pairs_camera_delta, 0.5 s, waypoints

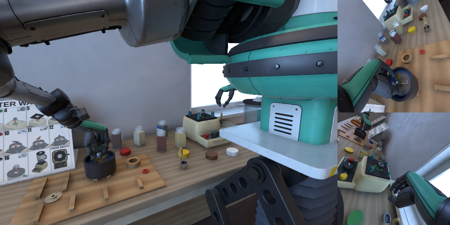R 311 -46 958, -23 94 25, -97 -24 0, 10, tips 15 35 124, 21 59 125, 4 60 125, -12 60 122, -27 62 109. L -244 141 576, 2 97 24, -52 21 -83, 14, tips 15 -27 124, 15 -68 126, 6 -44 74, -10 -41 66, -22 -39 59. Base. Camera 343, -3 -97 -24

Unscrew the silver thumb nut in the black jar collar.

R: position x=+0 y=+1 z=+0 grip=+1 thumb thumb_x=+0 thumb_y=+0 thumb_z=+0 index index_x=+0 index_y=+0 index_z=+1 middle middle_x=+0 middle_y=+0 middle_z=+0 ring ring_x=+0 ring_y=+0 ring_z=+0 little little_x=+0 little_y=+0 little_z=+0 | L: position x=+0 y=+0 z=-2 rotation rx=-0.1 ry=-1.2 rz=-0.3 grip=-14 thumb thumb_x=+0 thumb_y=-9 thumb_z=+0 index index_x=+1 index_y=+11 index_z=+0 middle middle_x=-1 middle_y=+1 middle_z=-1 ring ring_x=+0 ring_y=+0 ring_z=-1 little little_x=+0 little_y=+0 little_z=+0 | base forward=+0 left=+0 turn_left=+0.0
